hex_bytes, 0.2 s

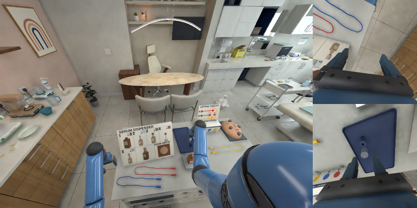R 310 806 520, -1 98 19, -100 0 -3, 43. L -323 756 273, 0 100 0, -95 0 -31, 94. Base. Camera 900, 0 63 77, 100 0 0

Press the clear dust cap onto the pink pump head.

79E7D29038258108A08C0800800800800800800000800800800
